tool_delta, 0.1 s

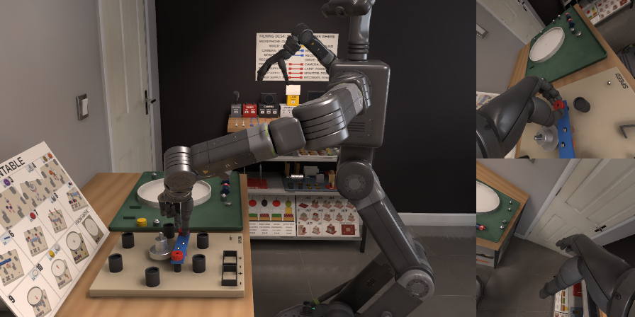R 150 170 1711, 0 100 0, -97 0 24, 96, tips 15 -12 123, 21 106 124, 4 106 125, -13 107 122, -28 104 102. L -133 455 921, 0 100 1, 27 1 -96, 14, tips 17 -31 124, 24 -61 126, 5 -60 125, -10 -43 56, -22 -42 51. Base. Camera 524, 0 28 96, 100 -1 0

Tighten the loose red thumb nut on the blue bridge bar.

R500500500 L501500501500500500486t500477492i498513496m500510495r500500500l501500500 B500500500
